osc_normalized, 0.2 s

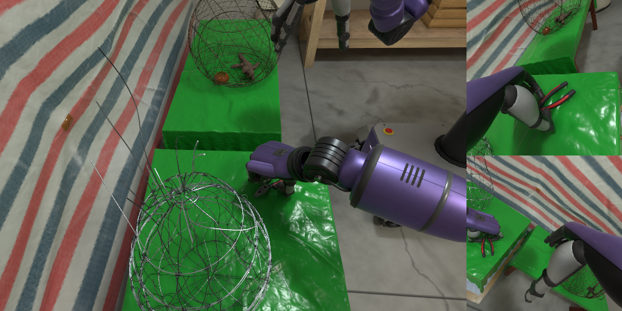R 762 36 353, 0 0 -100, 100 0 0, 168, tips 26 -18 216, 37 182 218, 7 183 219, -22 184 213, -49 181 180. L 862 323 7, 4 -3 -100, -70 71 -5, 19, tips 29 -50 196, 29 -115 197, 11 -76 121, -17 -72 107, -37 -70 98. Camera 926 835 762, 8 -64 -77, -100 -7 -5

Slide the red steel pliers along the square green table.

[0.000, 0.000, 0.000, 0.000, 0.000, 0.000, -1.00, 0.000, 0.000, 0.000, 0.000, 0.000, 0.000, 0.000, 0.000, 0.000, 0.000, 0.000, 0.000, 0.000, 0.000, 0.000, -0.031, 0.014, 0.000, 0.000, 0.000, 0.000, 0.95, 0.000, 0.000, 0.000, 0.000, 0.000, 0.000, 0.000, 0.000, 0.000, 0.000, 0.000, 0.000, 0.000, 0.000, 0.000]
